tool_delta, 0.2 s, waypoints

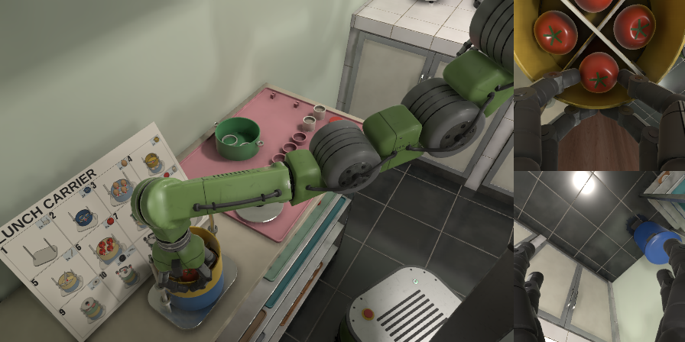R 726 657 1131, 0 100 0, -99 0 -12, 126, tips 18 -74 147, 18 74 147, -18 74 147, -18 -74 147. L -137 727 392, 4 100 1, 99 -4 11, 34, tips 19 24 147, 18 -26 147, -18 -8 142, -18 8 142. Base. Camera 859, 0 72 69, 100 0 0

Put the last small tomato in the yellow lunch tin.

R500500500500500500500i500500500m500500500r500500500 L500500502500500500485t500489497i500517495m500498501r500502501 B500500500
